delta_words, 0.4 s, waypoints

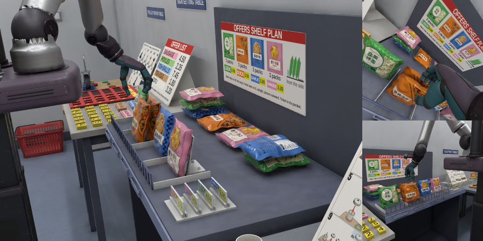R -186 347 1512, 1 100 -5, 95 1 31, 43, tips 15 18 124, 21 76 126, 5 76 125, -12 76 122, -27 77 109. Base. Camera 527, -3 30 95, 100 8 0

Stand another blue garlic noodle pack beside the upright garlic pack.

R up 26 near 1 tipaway 0 close 1t500500500i500500500m500501500r500500500l500500500 B500500500
